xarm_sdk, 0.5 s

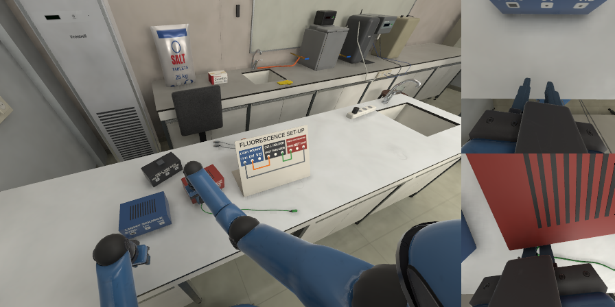R 597 37 44, 0 -1 -100, 38 -93 1, 11. L 361 260 83, 14 2 -99, 0 -100 -2, 31. Base. Head -11 43. Camera 110 -17 801, 71 -14 -69, -20 -98 0
right.set_servo_cartesian([597.1, 36.8, 44.3, 179.6, 0.1, 22.3])
right.set_gripper_position(95)
left.set_servo_cartesian([360.7, 260.4, 82.9, -178.8, -8.3, 0.1])
left.set_gripper_position(281)
base.move(0.0, 0.0, 0.0)
head.move(-11.5, 43.5)

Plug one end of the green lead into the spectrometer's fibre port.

right.set_servo_cartesian([600.5, 37.9, 48.3, 179.1, -0.3, 22.4])
right.set_gripper_position(0)
left.set_servo_cartesian([361.4, 260.8, 82.6, -178.9, -8.3, 0.1])
base.move(-0.1, 0.0, 0.0)
